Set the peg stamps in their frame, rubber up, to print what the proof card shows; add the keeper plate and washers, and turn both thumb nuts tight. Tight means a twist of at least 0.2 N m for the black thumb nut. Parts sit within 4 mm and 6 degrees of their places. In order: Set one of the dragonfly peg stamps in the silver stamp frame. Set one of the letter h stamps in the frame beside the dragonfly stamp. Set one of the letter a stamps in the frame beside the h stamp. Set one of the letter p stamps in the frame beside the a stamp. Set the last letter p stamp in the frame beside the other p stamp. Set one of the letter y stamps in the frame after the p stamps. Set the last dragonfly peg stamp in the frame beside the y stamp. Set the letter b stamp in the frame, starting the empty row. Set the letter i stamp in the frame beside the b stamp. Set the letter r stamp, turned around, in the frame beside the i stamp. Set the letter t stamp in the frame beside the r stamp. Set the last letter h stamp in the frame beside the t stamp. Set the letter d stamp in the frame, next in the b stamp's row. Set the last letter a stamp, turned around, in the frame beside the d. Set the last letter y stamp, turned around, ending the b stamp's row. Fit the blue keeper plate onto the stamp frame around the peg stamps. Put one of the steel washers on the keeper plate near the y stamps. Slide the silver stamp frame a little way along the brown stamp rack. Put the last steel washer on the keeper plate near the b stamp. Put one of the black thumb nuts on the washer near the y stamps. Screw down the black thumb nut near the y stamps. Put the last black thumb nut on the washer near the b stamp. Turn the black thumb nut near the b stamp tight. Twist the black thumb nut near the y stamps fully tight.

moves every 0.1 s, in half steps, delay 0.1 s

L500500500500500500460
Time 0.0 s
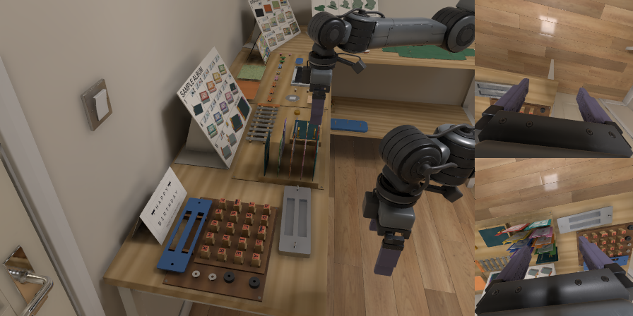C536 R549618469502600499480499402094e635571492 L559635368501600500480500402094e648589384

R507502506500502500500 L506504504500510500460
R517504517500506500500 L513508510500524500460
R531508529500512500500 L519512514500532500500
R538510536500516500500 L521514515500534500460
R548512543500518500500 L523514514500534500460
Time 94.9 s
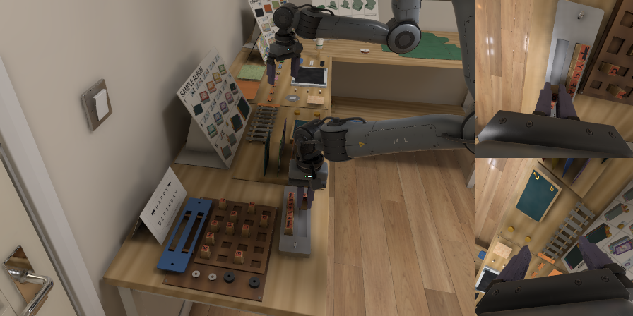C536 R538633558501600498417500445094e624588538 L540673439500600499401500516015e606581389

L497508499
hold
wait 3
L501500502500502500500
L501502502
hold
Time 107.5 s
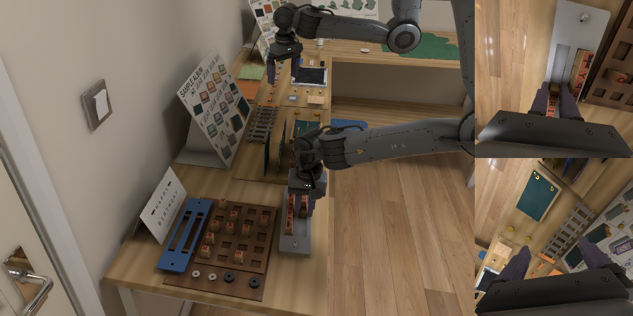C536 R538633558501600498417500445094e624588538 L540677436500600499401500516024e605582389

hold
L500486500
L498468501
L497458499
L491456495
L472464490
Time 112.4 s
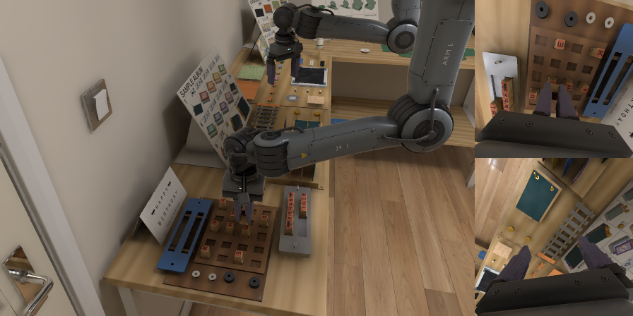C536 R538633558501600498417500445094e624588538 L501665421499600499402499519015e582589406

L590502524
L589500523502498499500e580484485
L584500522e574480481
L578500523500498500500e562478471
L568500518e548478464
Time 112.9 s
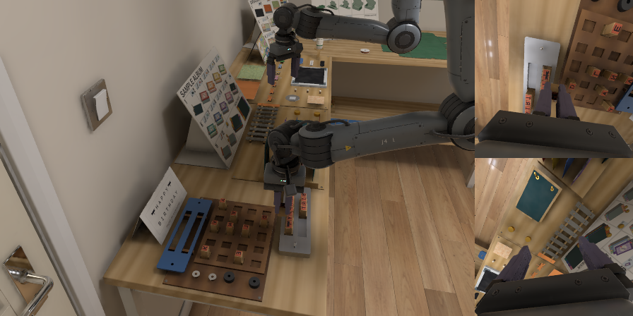C536 R538633558501600498417500445094e624588538 L525665427500600499401500517015e604585402

L559504513e535478464
L545516510e516484465
L530528510e501492470
L513532506e489498478
L505532502e484502487
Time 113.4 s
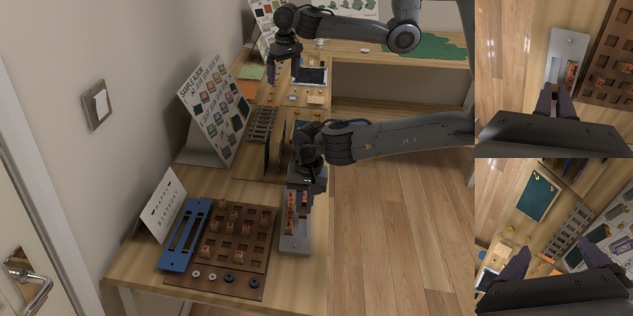C536 R538633558501600498417500445094e624588538 L538669430500600499401500517015e611580392

L501526502
L501518502
L501510502
hold
hold
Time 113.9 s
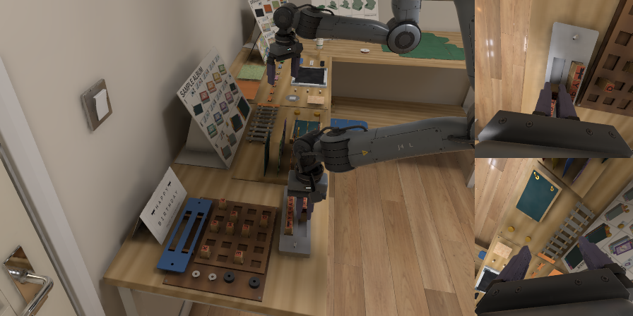C536 R538633558501600498417500445094e624588538 L538675431499600499401500517015e608581389

L499500503500498500500
L498502505
L498504505
L499504503
L501504502
L501506502
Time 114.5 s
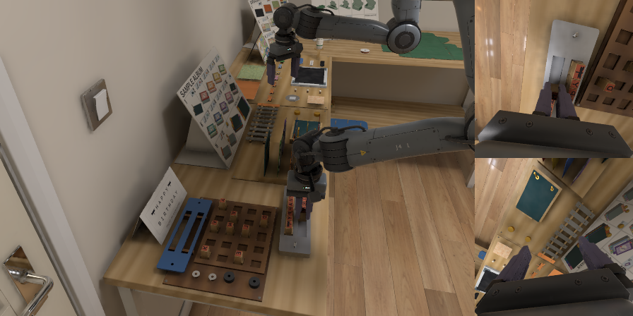C536 R538633558501600498417500445094e624588538 L538675432500600499401500516015e607581390

L499508503
L499510503
L500510504
hold
L500502504
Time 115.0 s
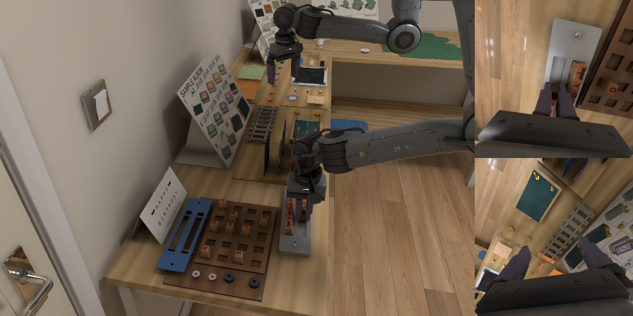C536 R538633557501600498417500445094e624588538 L538677432500600499401500516015e606581389

L500502504
hold
hold
L500502504
hold
L500504504
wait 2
L500504504503500501514
L500504504503500501509
L500504504500500500500
hold
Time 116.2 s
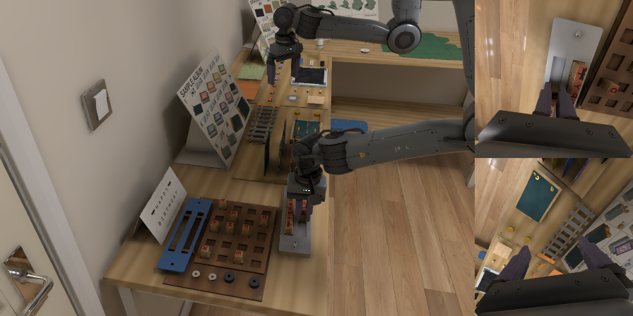C536 R538633557501600498417500445094e624588538 L538677432500600499401500516015e607581390

hold
hold
hold
hold
L500486500
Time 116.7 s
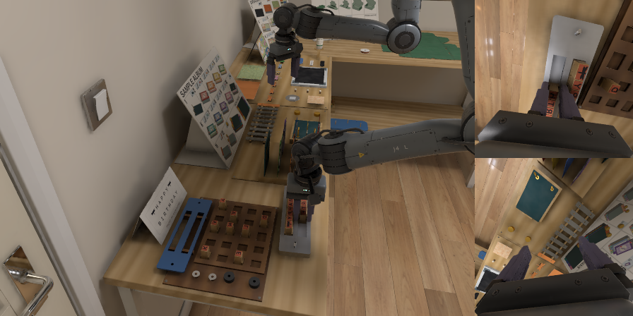C536 R538633558501600498417500445094e624588538 L538678432500600499401500516024e606582390

L500470500
L500464500
L496462500
L482464499500502500500
L465470494500504500500
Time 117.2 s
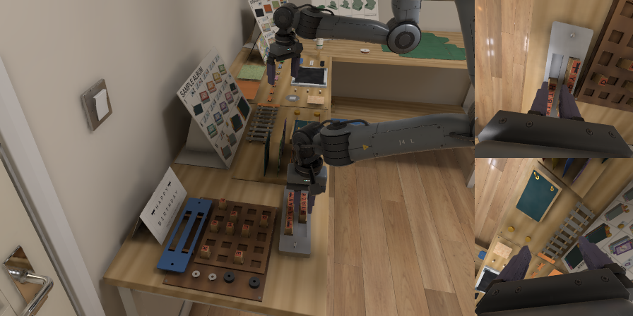C536 R538633558501600498417500445094e624588538 L537669432500600499401500516024e610581391

L448482493
L436494491500502500500
L431498489500504500500
L431500489
L439508492500502500500
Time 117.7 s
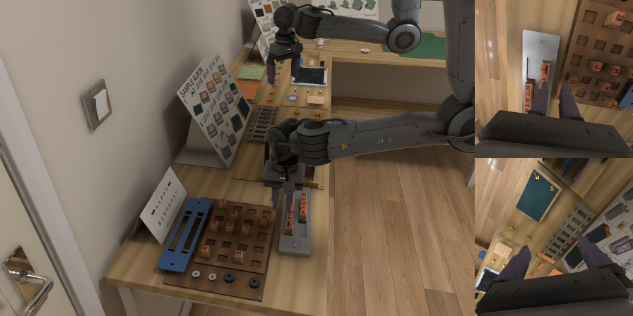C536 R538633558501600498417500445094e624588538 L521666430500600500402500519024e603585401

L450516494500502500500
L470528495500502500500
L486538497
L497538497498502501500
L500530500
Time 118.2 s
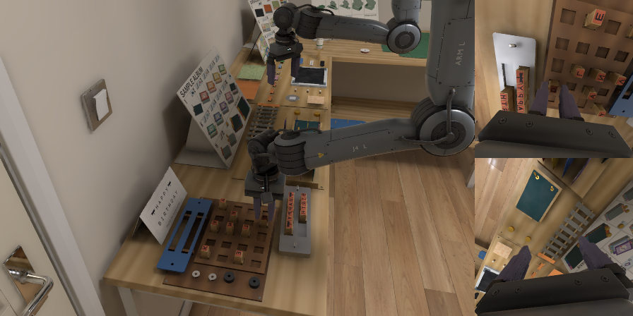C536 R538633558501600498417500445094e624588538 L512673428500600499402500521024e591588402

L498524501
L498518501
hold
L502502499
hold
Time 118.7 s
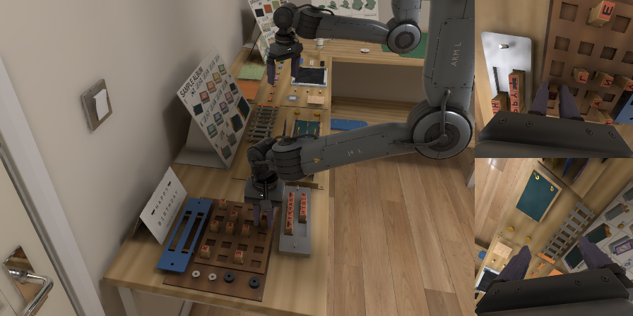C536 R538633558501600498417500445094e624588538 L512678428500600499402500521024e588588399

hold
L500500500500500500476
hold
hold
hold
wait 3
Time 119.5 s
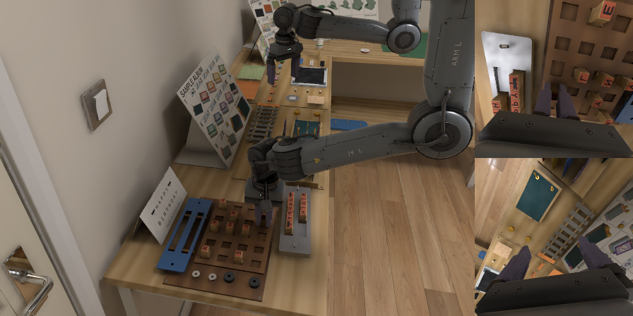C536 R538633558501600498417500445094e624588538 L512678428500600499402500521015e588588399

hold
L500486500
L501472502
L503464501
L504460500
L511458500502498499500
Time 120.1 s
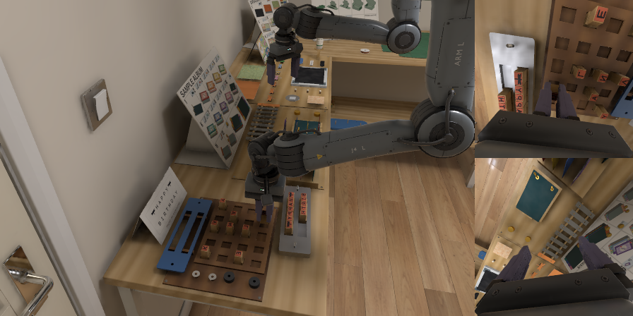C536 R538633558501600498417500445094e624588538 L512673429499600499402500521015e590588400

L525462497500496500500
L543476494500496500500
L559490491
L567500490500498500500
L565502491500496500500
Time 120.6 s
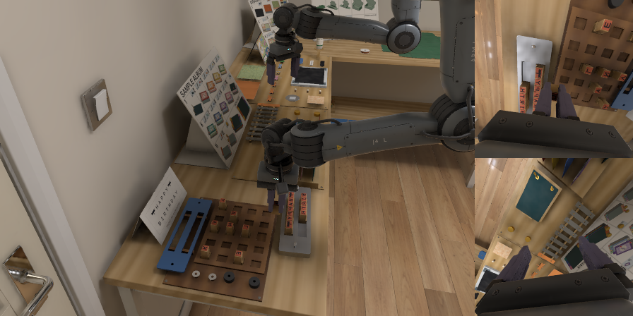C536 R538633558501600498417500445094e624588538 L521664427499600500402500519015e602586402

L559504491e549478478
L550508495500498500500
L536518498500498500500
L520528501
L509532505
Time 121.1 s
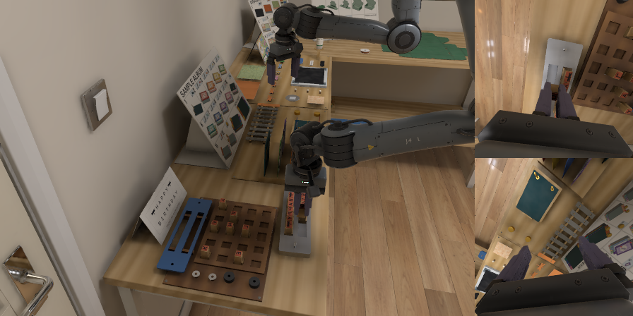C536 R538633558501600498417500445094e624588538 L536667426499600499401499516015e613580394

L504528505
L501522502
L498516501
L498510501
hold
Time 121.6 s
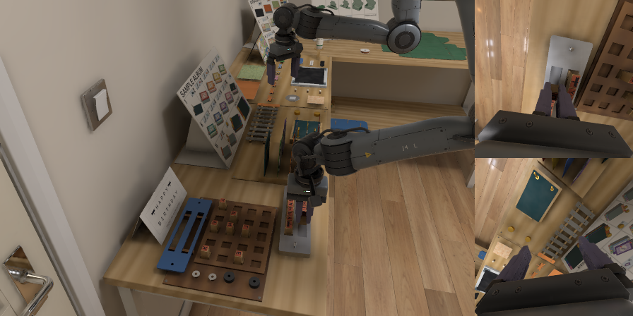C536 R538633558501600498417500445094e624588538 L537674426499600499401500516015e610581390

hold
hold
L503502501
L503504503
L501504502
L500504500
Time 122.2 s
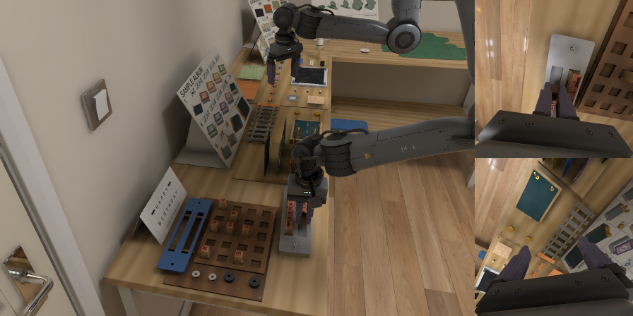C536 R538633558501600498417500445094e624588538 L538675427499600499401500516015e609581390

L500506500
L500508500
L500508500
L501506502
L501504502
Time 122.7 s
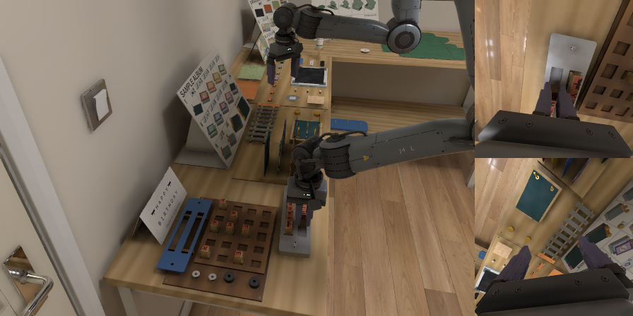C536 R538633558501600498417500445094e624588538 L538677427499600499401500516015e608581389

L501502502
L501502502
hold
L499500503
hold
hold
L501502502
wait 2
L501502502500498500514
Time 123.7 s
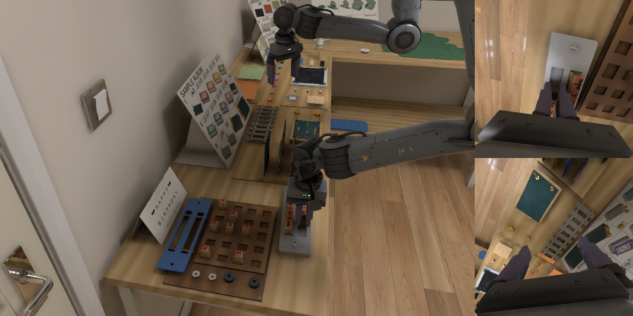C536 R538633558501600498417500445094e624588538 L538677427499600499401500516015e608581389

L501502502500500500509
hold
hold
hold
hold
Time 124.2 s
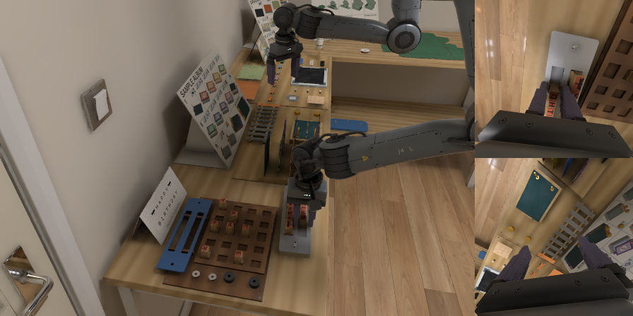C536 R538633558501600498417500445094e624588538 L538678427500600499401500516024e608581389

hold
hold
Le494500496
L498500501e480498478
L498500501e468496463
Le463494461
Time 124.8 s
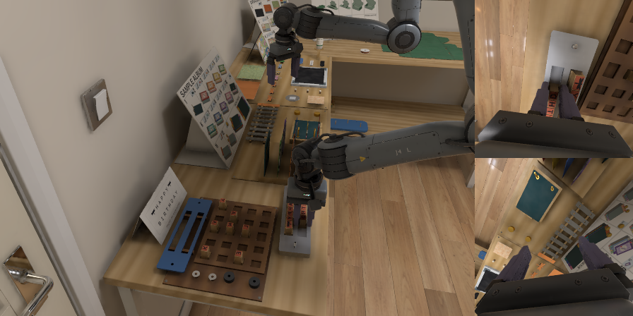C536 R538633558501600498417500445094e624588538 L537678427499600499401499516024e606581387

Le461492462
L500496500e465492467
L502482499e487496484
L503470501502498499500
L503464501502494499500
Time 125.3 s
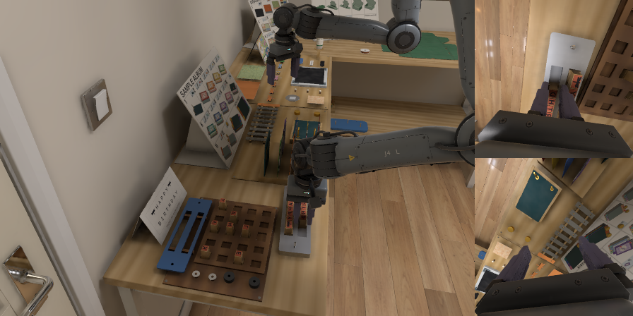C536 R538633558501600498417500445094e624588538 L538675427499600499401499516024e597579378

L498464501500490500500
L494472500499478498500
L490482502499468498500
L488488503500466500500
L486492501498466501500
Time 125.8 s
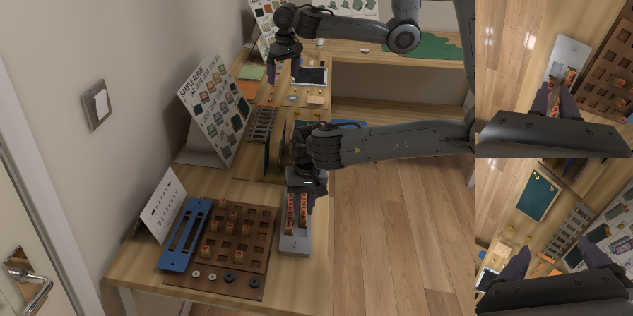C536 R538633558501600498417500445094e624588538 L536667428500600500400500496024e604580384

L482496503498464501500
L479498506500464500500
L480498504500466500500
L480498504500466500500
L480500504500464500500
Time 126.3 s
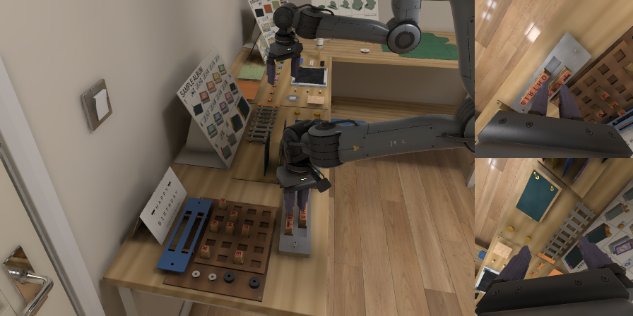C536 R538633558501600498417500445094e624588538 L531666429500600499407500463024e606583393

L481500506500464500500
L480500504500466500500
L481500501500466500500
L482500503498466501500
L483500505498466501500
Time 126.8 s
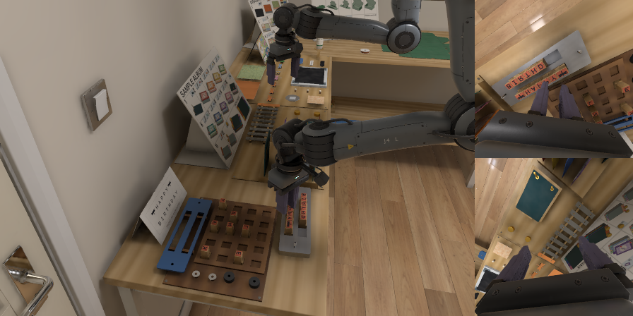C536 R538633558501600498417500445094e624588538 L525666430501600500425500434024e605585400

L482500503500464500500
L482500503500464500500
L483498505500466500500
L480498504501466502500
L480500504500466500500
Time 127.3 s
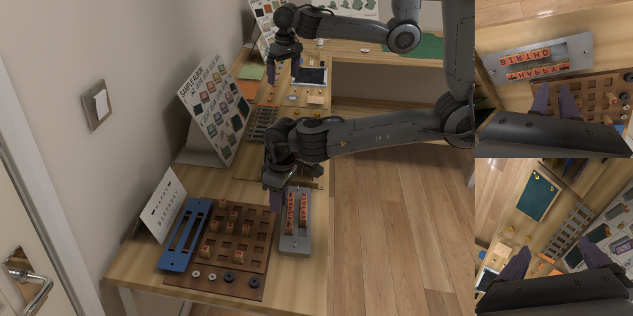C536 R538633558501600498417500445094e624588538 L520666431501600500451500413024e603586405

L480500504500466500500
L480500504498464501500
L484500502498464501500
L482500503500466500500
L480500504500466500500
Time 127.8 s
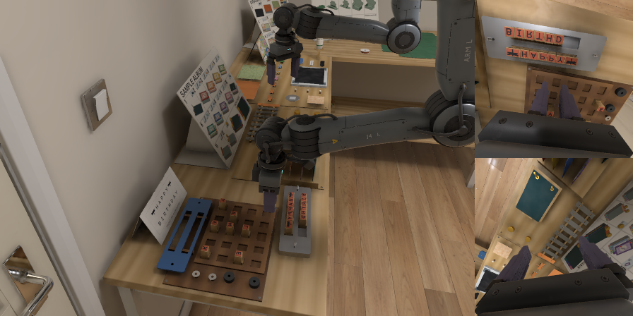C536 R538633558501600498417500445094e624588538 L514666431501600499483499401024e600587408

L480500504500466500500
L482500503500466500500
L483500505500464500500
L481500506500464500500
L480500504500466500500
